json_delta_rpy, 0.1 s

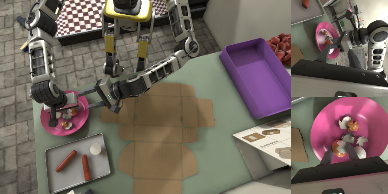R 605 -118 831, 0 0 -100, 41 -91 0, 42. L 579 -29 929, 30 -89 -34, -45 -45 77, 56. Base. Camera 743 202 1498, -35 -1 -94, -15 99 4

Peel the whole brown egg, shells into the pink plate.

{"right": {"position": {"x": 0.2, "y": 0.1, "z": 14.9}, "grip": 0.30}}
